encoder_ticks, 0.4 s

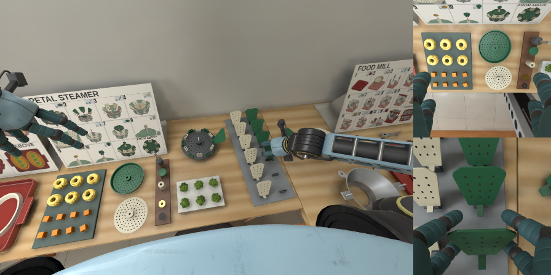R joints 42 86 -80 129 -144 48 -28, 397 -316 67, 44 2 -90, 5 -100 0, 43, tips 18 -29 131, 19 30 131, -19 30 131, -19 -30 131. L joints 102 82 -83 124 -78 105 -46, 368 322 322, 0 0 -100, 0 -100 0, 112, tips 19 66 131, 19 -66 131, -19 -66 131, -19 66 131. Torso joints 773. Base. Head -9 57. Camera 121 -11 640, 53 -8 -84, -15 -99 0
2529,3028,1141,3519,412,2597,1724,43,18,-29,131,19,30,131,-19,30,131,-19,-30,131,3211,2978,1105,3454,1165,3242,1520,112,19,66,131,19,-66,131,-19,-66,131,-19,66,131,773,0,0,2048,1949,2699

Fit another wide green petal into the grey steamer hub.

2560,3070,1177,3571,484,2637,1695,42,18,-29,131,19,30,131,-19,28,131,-19,-28,132,3211,2978,1105,3454,1165,3242,1520,112,19,66,131,19,-66,131,-19,-66,131,-19,66,131,773,0,0,2048,1950,2699
